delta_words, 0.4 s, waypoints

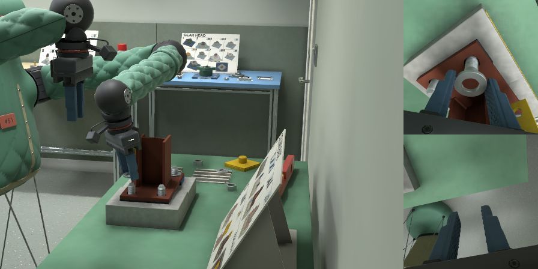R -262 266 1222, 0 100 0, -15 0 -99, 28. L -179 474 1466, 17 98 11, -54 0 84, 39. Camera 602, 0 24 97, 100 -2 0

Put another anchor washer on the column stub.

R right 0 ccw 1 L left 1 down 10 tipaway 0 close 10
